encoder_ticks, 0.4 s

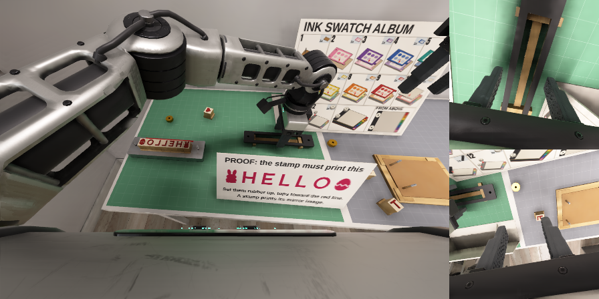R joints 100 78 -74 111 -78 113 -143, 355 -372 241, 0 0 -100, -3 -100 0, 47. L joints 89 -21 -105 59 -83 77 -15, 393 -174 35, 0 0 -100, 100 -8 0, 59. Torso joints 422. Base. Head 0 59. Camera 108 0 419, 52 0 -86, 0 -100 0
3184,2936,1204,3308,1159,3331,421,47,3063,1810,854,2722,1101,2927,1877,59,422,0,0,2048,2049,2719

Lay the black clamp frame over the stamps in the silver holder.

3184,2936,1204,3308,1159,3331,421,47,3049,1805,844,2714,1094,2918,1877,56,422,0,0,2048,2049,2718
